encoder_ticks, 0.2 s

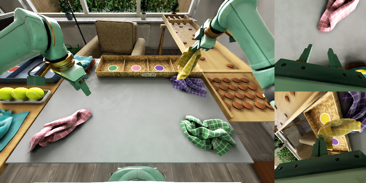R joints 89 40 -46 86 88 -111 -12, 707 -308 965, 56 -2 -83, -81 21 -55, 2. L joints 96 52 -65 122 145 -137 92, 458 227 912, 0 0 -100, 48 88 0, 50. Torso joints 180. Base. Head 0 52. Camera 216 0 1205, 62 0 -78, 0 -100 0
3060,2509,1520,3023,3054,780,1915,2,3145,2643,1304,3436,3702,490,3093,50,180,0,0,2048,2047,2635

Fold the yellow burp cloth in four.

3044,2491,1545,2951,2953,902,1745,0,3145,2643,1304,3436,3702,490,3092,50,180,0,0,2048,2046,2635
